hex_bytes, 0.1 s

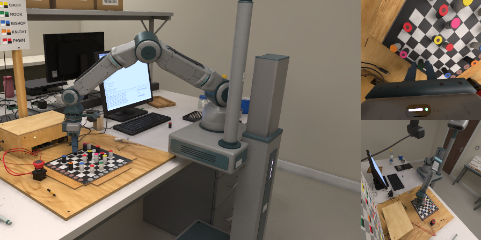R -404 581 1263, -1 100 0, 20 0 -98, 23. Base. Camera 622, 2 33 95, 100 -6 0

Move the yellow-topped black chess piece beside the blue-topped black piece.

82281A7957E48007C6C98800800800
